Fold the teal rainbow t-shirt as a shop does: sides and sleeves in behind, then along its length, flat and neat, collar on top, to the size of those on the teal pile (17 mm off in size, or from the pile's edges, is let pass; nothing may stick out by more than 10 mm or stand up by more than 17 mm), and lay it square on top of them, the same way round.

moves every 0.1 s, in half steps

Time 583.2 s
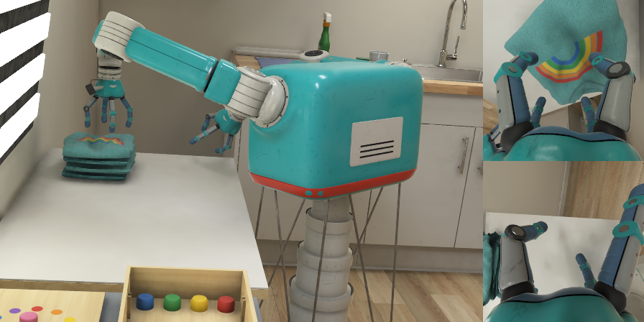C516 R489630766448575541559567454066t500460623i596500608m500539623r403500608e565572796 L418612725500600500407500464097t500556623i555500623m500445624r444500624e435544655

L490500497500506500500t500503500i503500500m500497500r497500500
L489502496500506500500t500505500i506500500m500495500r495500500
L489504496500506500500t500503500i503500500r497500500
L491504495500506500500t500505500i506500500m500494500r494500500
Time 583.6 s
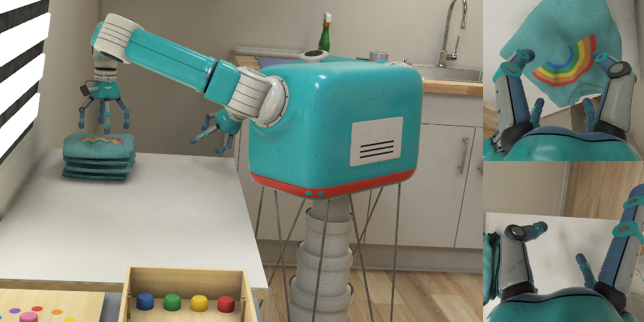C516 R489630766448575541559567454066t500460623i596500608m500539623r403500608e565572796 L416613724500600500405500468106t500560623i560500624m500440624r440500624e435545656

L491504495500506500500t500503500i503500500m500497500r497500500
L490502497499506502500t500506499i506500499m500494499r495500499
L490502497499506502500t500503499i503500499m500497499
L491504495500506500500t500505500i506500500m500494500r494500500
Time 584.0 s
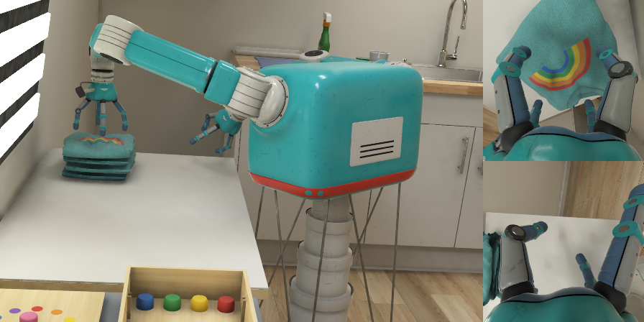C516 R489630766448575541559567454066t500460623i596500608m500539623r403500608e565572796 L413614724500600500404500473118t500566623i566500623m500434623r434500623e435546656

L491506495502506501500m500496500r495500500
L495512496
L499520497t500501500e500502506
L501524498e500504508
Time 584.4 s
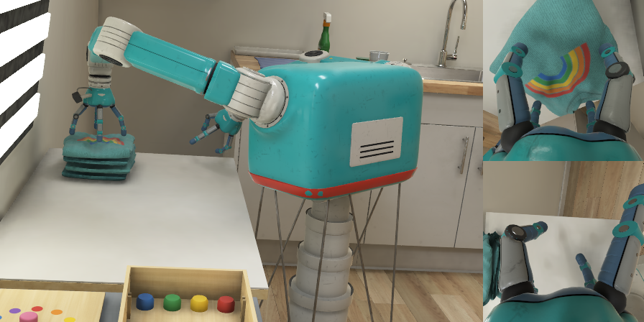C516 R489630766448575541559567454066t500460623i596500608m500539623r403500608e565572796 L412619723500600500403500475125t500569623i570500623m500431623r430500623e434547656

L502520501500500500500
L503520499
L501518498
L501514498
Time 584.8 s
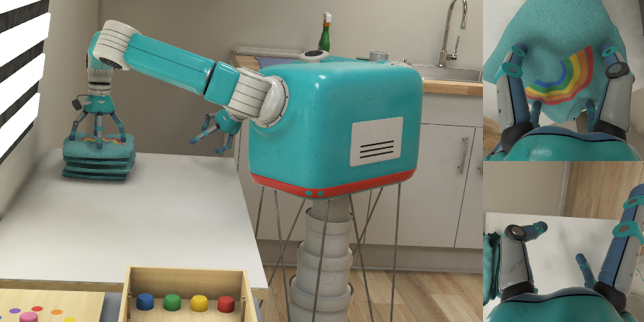C516 R489630766448574541559567454066t500460623i596500608m500539623r403500608e565572796 L412623723500600500403500475125t500570623i570500623m500431623r430500623e434549657

L503510499
L503506499
L504502499
L504500499
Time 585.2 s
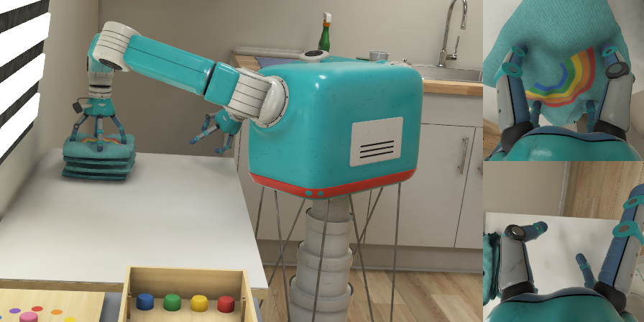C516 R489630766448574541559567454066t500460623i596500608m500539623r403500608e565572796 L412625723500600500403500475126t500570623i570500623m500431623r430500623e434550657

L506500500
L506498500
L506498500
Lt500498501
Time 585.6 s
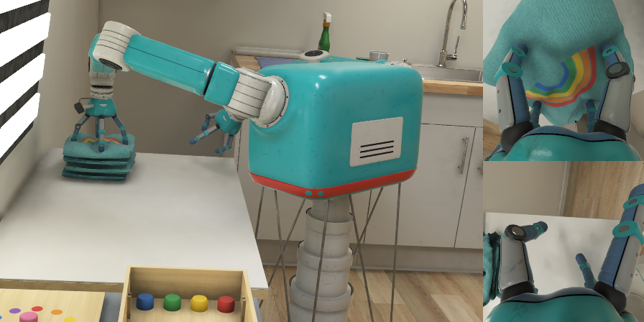C516 R489630766448575541559567454066t500460623i596500608m500539623r403500608e565572796 L413625724500600500403500475126t500570623i570500623m500431623r430500623e434550657

Lm500499500
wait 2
L501490498
L501480498
L503472499m500501500
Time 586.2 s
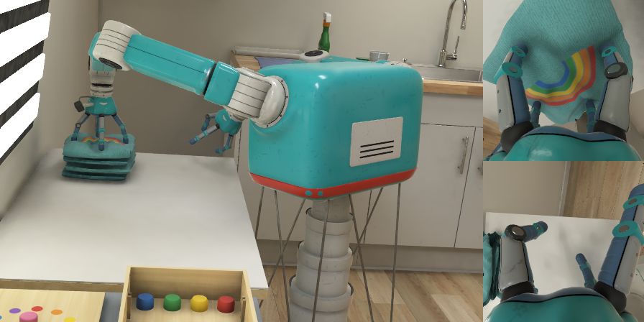C516 R489630766448575541559567454066t500460623i596500608m500539623r403500608e565572796 L413623723500600500403500475126t500569623i570500623m500430623r430500623e434549657

L503468499
L501466498t500501500
L498468499t500502500i501500500m500499500r499500500
L493470502
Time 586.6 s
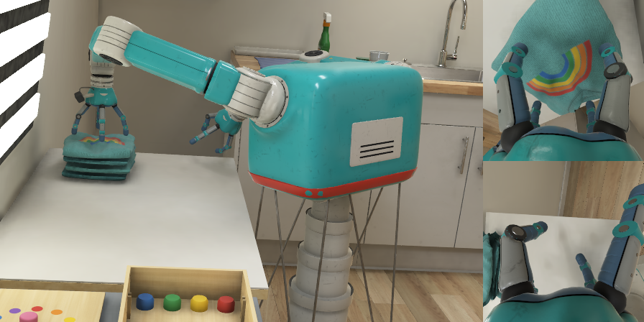C516 R489630766448574541559567454066t500460623i596500608m500539623r403500608e565572796 L413618723500600500403500475125t500569624i570500623m500431623r430500623e435547656

L486474504t500502500i502500500m500498500r499500500
L479476506i501500500
L472478508i501500500m500498500r499500500
L470480509m500499500
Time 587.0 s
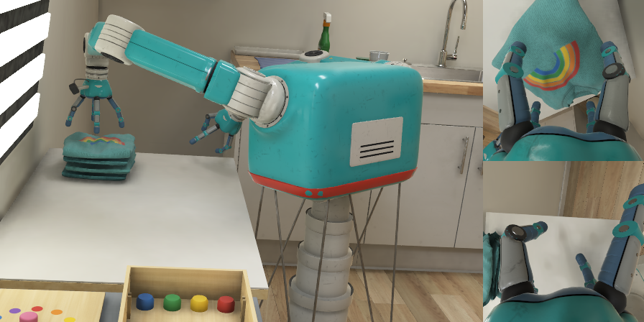C516 R489630766448574541559567454066t500460623i596500608m500539623r403500608e565572796 L409612725500600500403500475126t500572624i572500623m500428623r428500623e435546658

L468484507t500501500i501500500m500499500r499500500
L470488508
L475492507
hold
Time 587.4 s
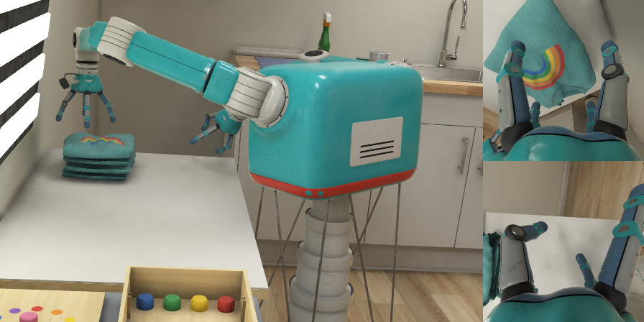C516 R489630766448574541559567454066t500460623i596500608m500539623r403500608e565572796 L402610727500600500403500475126t500573623i573500623m500427623r427500623e436548663

L496496499
hold
hold
L503500499502500494500
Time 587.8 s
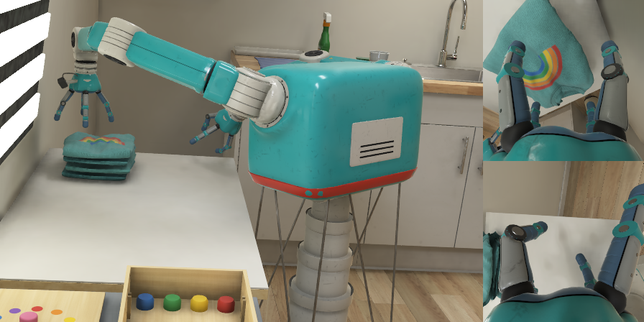C516 R489630766448575541559567454066t500460623i596500608m500539623r403500608e565572796 L401610727500600500403500475126t500573623i573500623m500427623r427500623e436548663

L501504498504500487500
L500508500505500485500
L500508500505500485500
L501508498503500484500
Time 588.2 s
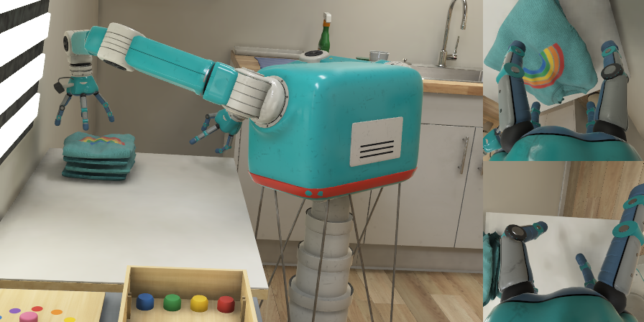C516 R489630766448575541559567454066t500460623i596500608m500539623r403500608e565572796 L402612727511599503404511476126t500573623i573500623m500427623r427500623e435552665

L501508498503500484500
L500510500504500487500
L500512500504500489500
L501512498504500489500
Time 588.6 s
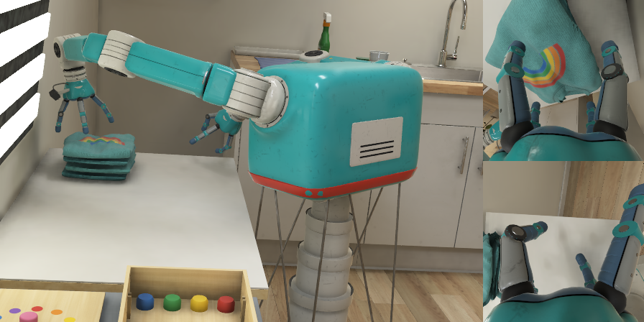C516 R489630766448575541559567454066t500460623i596500608m500539623r403500608e565572796 L402614727521598506405522476126t500573623i573500623m500427623r427500623e435556667

L501514498504500489500
L503516499
L506518500
L510512501500500500500
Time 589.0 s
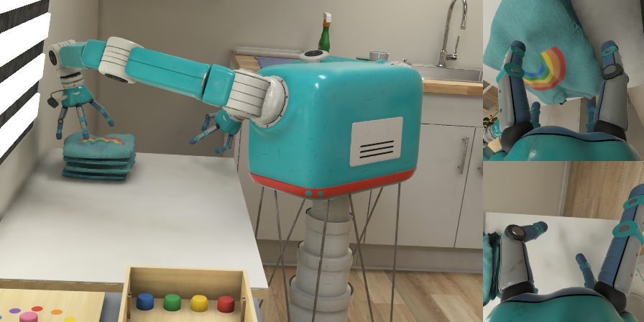C516 R489630766448575541559567454066t500460623i596500608m500539623r403500608e565572796 L402618727526596507407527477126t500573623i573500623m500427623r427500623e435560669

L513506500
L512504502
L512500502
L514498502
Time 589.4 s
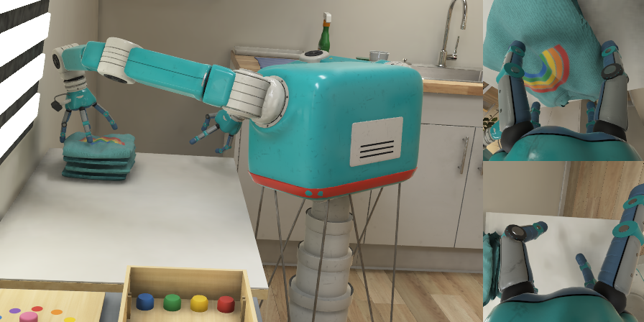C516 R489630766448575541559567454066t500460623i596500608m500539623r403500608e565572796 L405620728527596507407527477126t500573623i573500623m500427623r427500623e434560667

L516496503
L514496502
L512494502
L510496501
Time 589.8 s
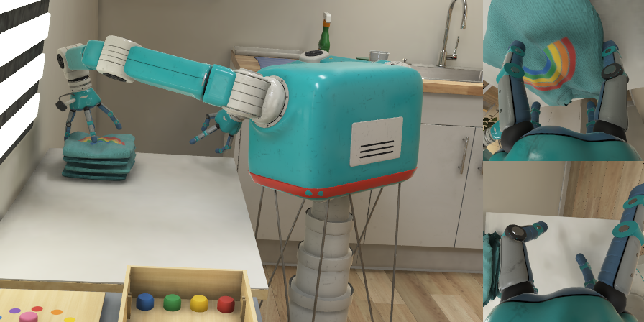C516 R489630766448575541559567454066t500460623i596500608m500539623r403500608e565572796 L407620729527596507407527476126t500573623i573500623m500427623r427500623e434558666

L504496499
L497494497
L489490495
L483490495
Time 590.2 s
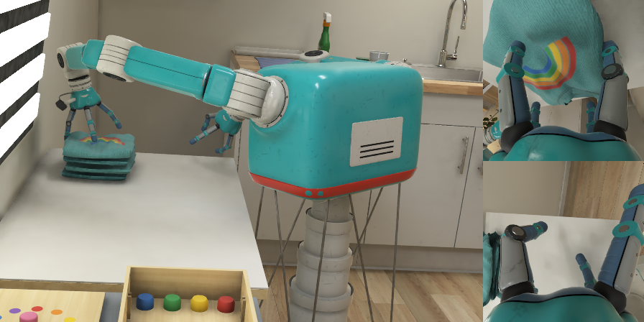C516 R489630766448575541559567454066t500460623i596500608m500539623r403500608e565572796 L407619728527596507407527476126t500573623i573500623m500427623r427500623e434558666

L481488494
L481486494499500502500
L483484495499500504500
L491482495498500508500
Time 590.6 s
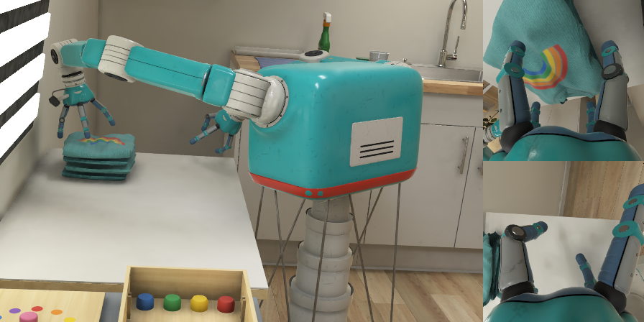C516 R489630766448575541559567454066t500460623i596500608m500539623r403500608e565572796 L402617728525596507406526476126t500573623i573500623m500427623r427500623e435559668

L497482497496500511500
L501482498498500512500
L502482501498500512500
L501482498496500513500
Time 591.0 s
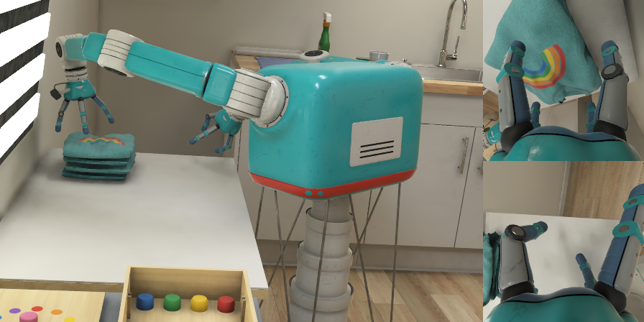C516 R489630766448574541559567454066t500460623i596500608m500539623r403500608e565572796 L402614727517598505405518476126t500573623i573500623m500427623r427500623e435555666

L501484498496500513500
L503486499498500514500
L503484499498500514500
L503484499496500513500
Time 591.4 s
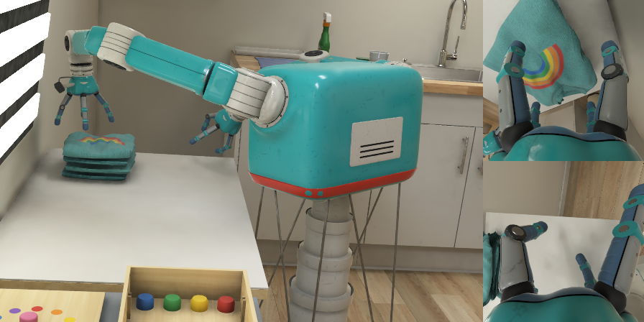C516 R489630766448575541559567454066t500460623i596500608m500539623r403500608e565572796 L401611727506600502403507476126t500573623i573500623m500427623r427500623e435551664

L503486499496500513500
hold
hold
hold
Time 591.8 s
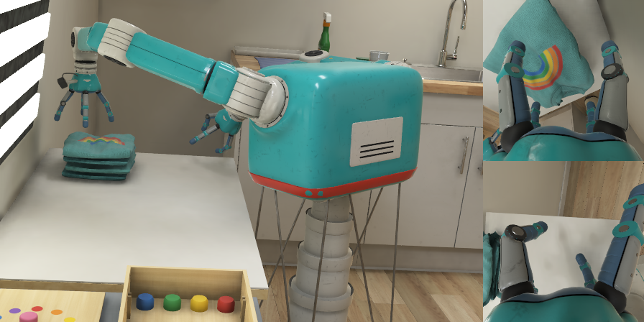C516 R489630766448575541559567454066t500460623i596500608m500539623r403500608e565572796 L401610727501600500403501475126t500573623i573500623m500427623r427500623e436549663

hold
L503498497499496502500t500498499i498500500m500502500r502500500
L502500494499490502500t500493502i490500503m500510503r510500503
L502502494500488500500t500497500i497500500m500503500r503500500
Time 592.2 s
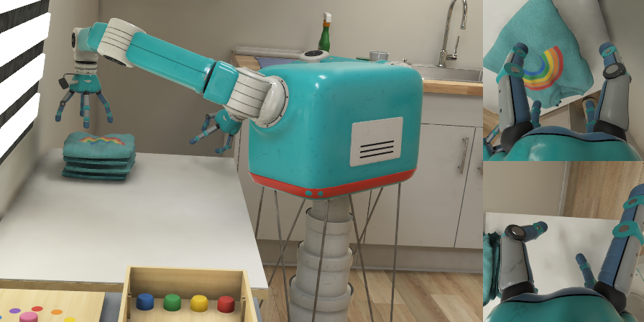C516 R489630766448575541559567454066t500460623i596500608m500539623r403500608e565572796 L402610726500600500404500471123t500569624i568500625m500432624r432500625e436548663

L502502494500488500500t500496501i493500502m500507502r507500502
L500502494500488500500t500485502i478500503m500523503r522500503e503492499
L500500494500488500500t500498499i499500499m500502499r501500499
L501500496502488501500t500501498i503500497m500497497r497500497
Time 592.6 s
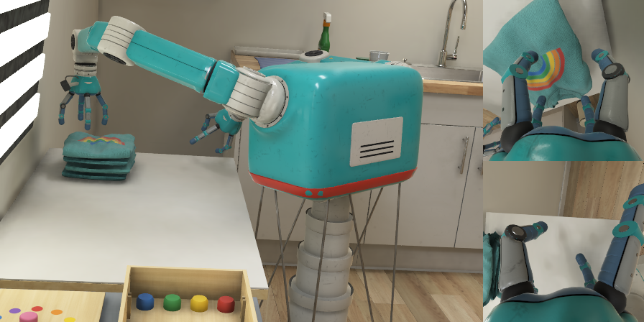C516 R489630766448574541559567454066t500460623i596500608m500539623r403500608e565572796 L402611726500600500407500462105t500562625i558500626m500443626r442500626e436547662

L502502494502488501500t500503498i507500497m500494497r493500497
L502502494500488500500t500498499i501500498m500500498r499500498
L502502494500488500500t500494499i498500499m500503499r502500499
L502502494500488500500t500494500i497500500m500504500r503500500
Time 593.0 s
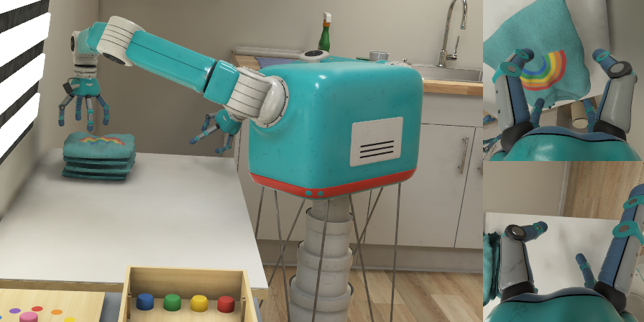C516 R489630766448575541559567454066t500460623i596500608m500539623r403500608e565572796 L402612725500600500411500454105t500559623i561500623m500441623r440500623e435547661

L500502494500488500500t500495500i496500500m500505500r504500500
L501502496500488500500i496500500r505500500
L502502494500488500500i496500500m500505500
L502500494500488500500t500499500i496500500m500504500r504500500
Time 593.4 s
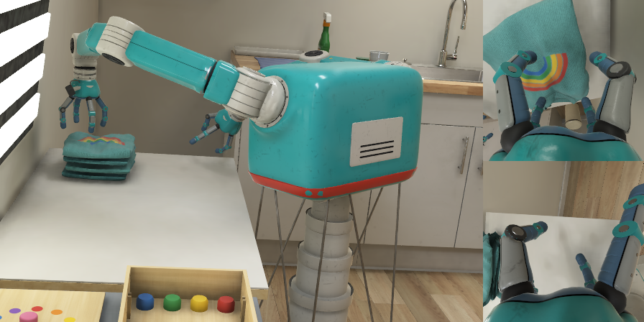C516 R489630766448575541559567454066t500460623i596500608m500539623r403500608e565572796 L402613724500600500415500447097t500556623i557500623m500445623r444500623e435548660

L500500494500488500500t500494500i496500500m500505500r505500500
L502502494500490500500t500497500i496500500m500505500
L502502494500490500500t500494500i495500500m500505500r505500500
L502502494500488500500t500498500i495500500m500505500r505500500
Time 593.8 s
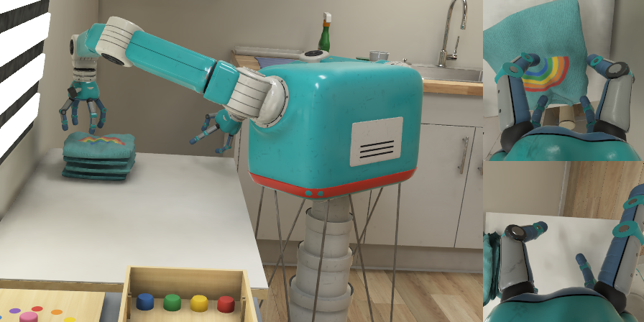C516 R489630766448575541559567454066t500460623i596500608m500539623r403500608e565572796 L402614723500600500421500439085t500550623i551500623m500452623r449500623e435548660

L502500494500488500500t500494500i495500500m500505500r505500500
L500500494500488500500t500497500i495500500m500504500r505500500
L499500496500488500500t500495500i495500500m500505500r505500500
L501502496500488500500t500498500i495500500m500505500r505500500
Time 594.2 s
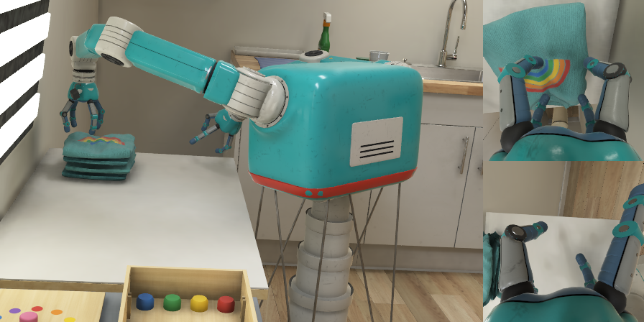C516 R489630766448575541559567454066t500460623i596500608m500539623r403500608e565572796 L401615722500600500426500432076t500546623i546500623m500456623r455500623e435548659

L502502494499488502500t500496500i495500500m500505500r505500500
L502502494499488502500t500495500i495500500m500504500r505500500
L502502494502490501500t500495500i495500500m500503500r505500500
L501510496500494500500t500495500i496500500
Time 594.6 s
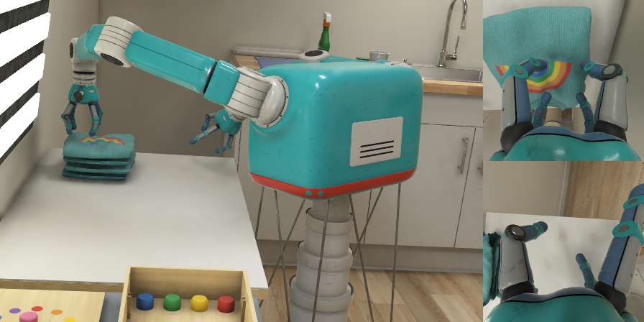C516 R489630766448575541559567454066t500460623i596500608m500539623r403500608e565572796 L402616721500600500432500426066t500541623i541500623m500461623r460500623e435548658

L501518498t500493499i489500498m500511498r511500498
L500522500t500498500i498500500m500501500r501500500
L503520499
L503516499
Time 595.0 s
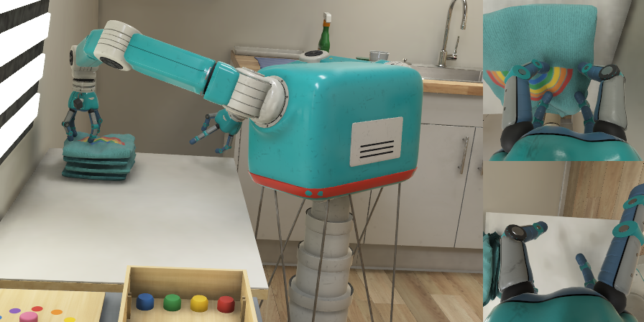C516 R489630766448575541559567454066t500460623i596500608m500539623r403500608e565572796 L402622721500600500433500426059t500537623i536500623m500464623r464500623e434550659

L501514498t500501500
L501512498
L503510499
L504506499
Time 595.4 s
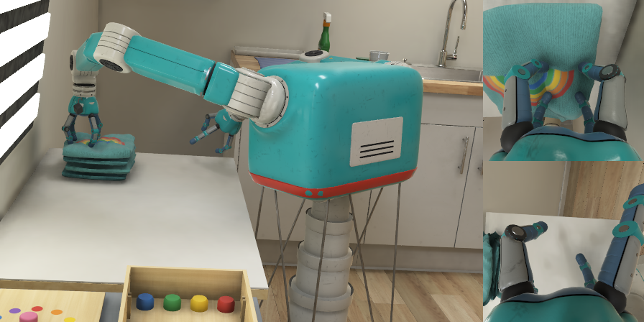C516 R489630766448574541559567454066t500460623i596500608m500539623r403500608e565572796 L402624721500600500433500426061t500537623i537500623m500463623r463500623e434551659

L506504500
Lm500499500
L505502497r499500500
L505502497i501500500
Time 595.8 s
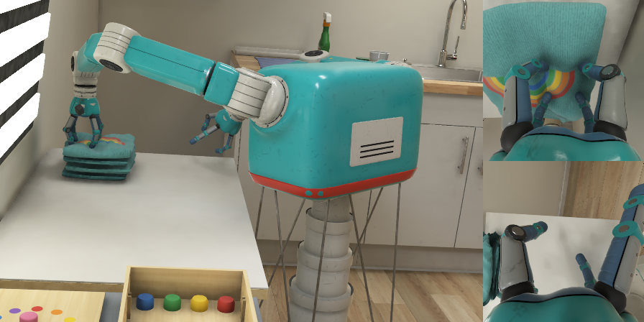C516 R489630766448574541559567454066t500460623i596500608m500539623r403500608e565572796 L402625721499600500433499426061t500538623i537500623m500463623r463500623e434551659

L504504499t500501500
hold
L503502499501500498500
hold
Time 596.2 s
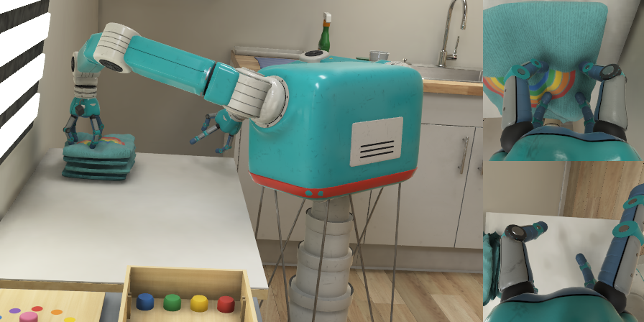C516 R489630766448574541559567454066t500460623i596500608m500539623r403500608e565572796 L403625721499600500433500426062t500538623i538500623m500463623r462500623e434551659

Lt500500501i501500500
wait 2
Lm500499500
L503500499
L503488499r499500501
L503472499m500498501
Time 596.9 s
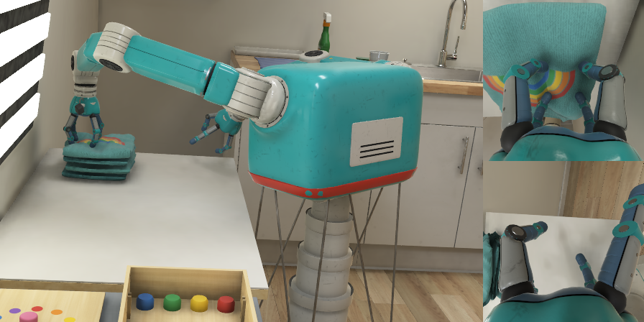C516 R489630766448575541559567454066t500460623i596500608m500539623r403500608e565572796 L403624721500600500433500426062t500538624i538500623m500462623r462500623e434551659

L503462499t500500499m500499500
L503462499t500501499i501500500m500499500r498500500
L501468498500502500500r499500500
L500474500500506500500t500503500i503500500m500497500r497500499
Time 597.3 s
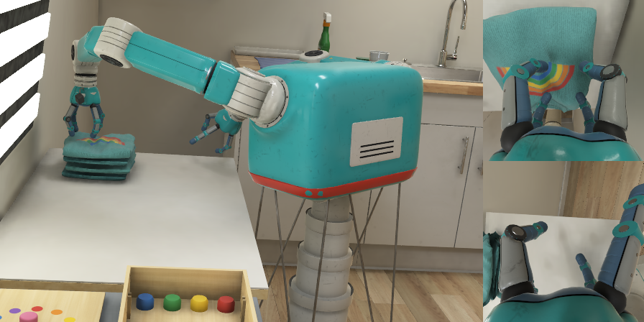C516 R489630766448574541559567454066t500460623i596500608m500539623r403500608e565572796 L403617721500600500433500426064t500539623i539500623m500461623r461500624e435548658

L500476500500510500500t500504500i504500500m500496500r497500499
L500478500500514500500m500497500
L500480500500516500500t500505500i506500500m500495500r495500500
L498482499500516500500t500503500i504500500m500497500r497500500
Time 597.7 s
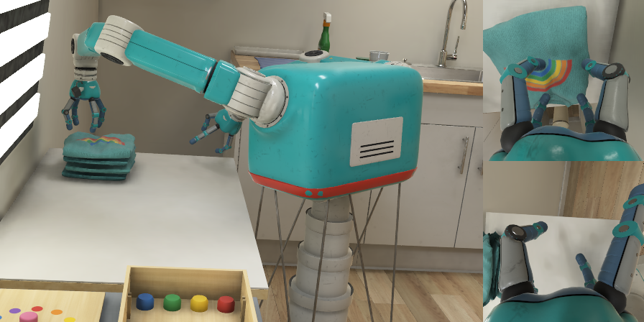C516 R489630766448574541559567454066t500460623i596500608m500539623r403500608e565572796 L403613721500600500426500433072t500543623i543500623m500457623r457500623e435547657

L497482501500514500500t500506500i507500500m500493500r493500500
L497484501500514500500t500503500i503500500m500497500r497500500
L497486503500516500500t500507500i507500500m500493500r492500500
L497486503500516500500t500503500i503500500m500497500r497500500
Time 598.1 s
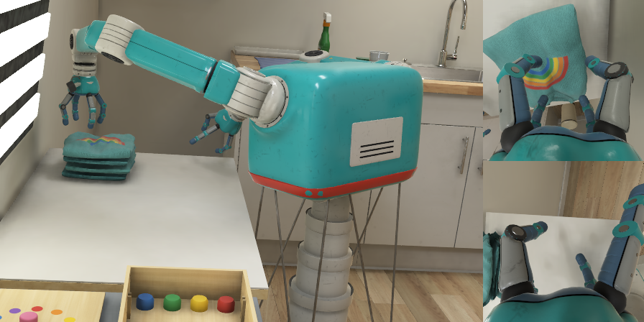C516 R489630766448574541559567454066t500460623i596500608m500539623r403500608e565572796 L401610722500600500418500443086t500550623i550500623m500451623r450500623e435546658

L497488503500516500500t500508500i508500500m500492500r492500500
L497488503502516501500t500502500i503500500m500497500r497500500
L495492503500516500500t500508500i508500500m500492500r492500500
L495494503500514500500
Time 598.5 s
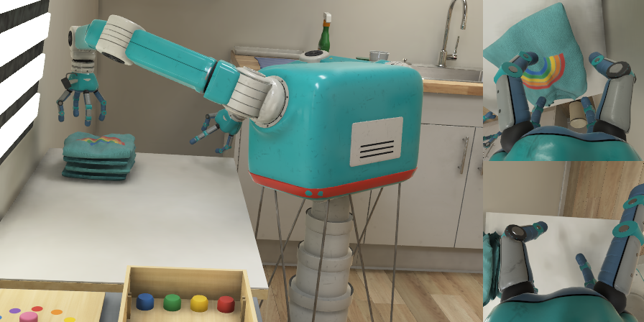C516 R489630766448574541559567454066t500460623i596500608m500539623r403500608e565572796 L400609723500600500411500454099t500557623i556500623m500444624r444500623e435547659

L497496501500508500500
hold
hold
hold
L513496500i501500500m500498500r499500500
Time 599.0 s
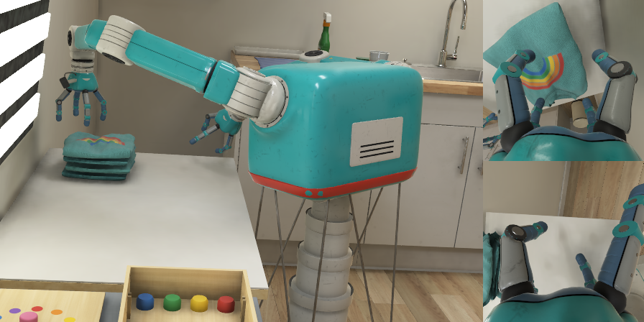C516 R489630766448575541559567454066t500460623i596500608m500539623r403500608e565572796 L400608723500600500410500456105t500560623i559500623m500441623r441500623e435547660

L523492501499500502500t500502500i502500500m500497500r498500500
L527488500r498500500
L532488499t500503500i503500500m500497500r497500500
L538490499499500502500
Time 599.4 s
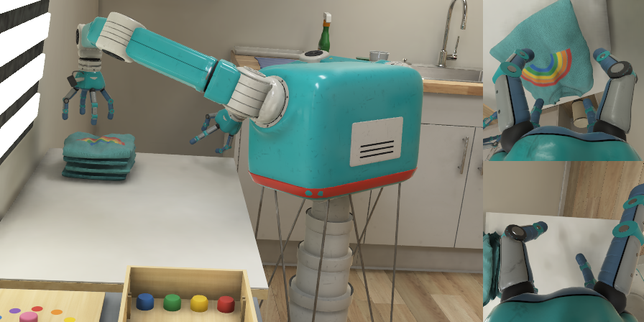C516 R489630766448575541559567454066t500460623i596500608m500539623r403500608e565572796 L406607723499600500410499456110t500562623i561500623m500438624r439500623e436545658

L540488500t500503500i503500500m500497500r497500500
L544486499
L544486499499500502500t500502500i503500500m500497500r496500500
L546486500r497500500e506480494
